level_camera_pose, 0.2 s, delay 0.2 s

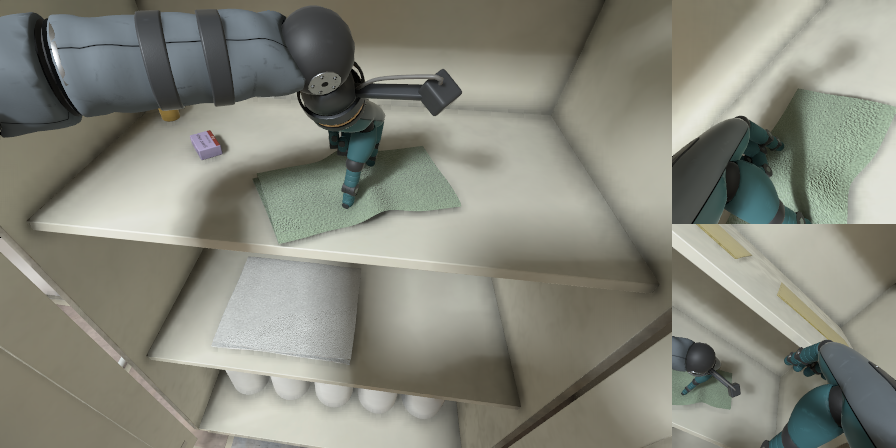R 66 -52 150, 12 94 31, 19 -33 93, 96, tips 15 -12 123, 21 106 124, 4 106 125, -13 107 122, -28 104 102. L 35 291 386, 1 100 1, -35 1 -94, 56, tips 13 3 125, 15 -94 127, 6 -43 73, -10 -40 65, -21 -39 58. Camera 1262, 0 71 71, 100 0 0
R517487287512594531519467593096t500500500i500500500m500500500r500500500l500500500 L509573346501600501465501406056t500500500i500500500m500500500r500500500l500500500

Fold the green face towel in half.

R517487288 L511574345500600501492501400070t504508498i500489497m500499501r500500501l500500501
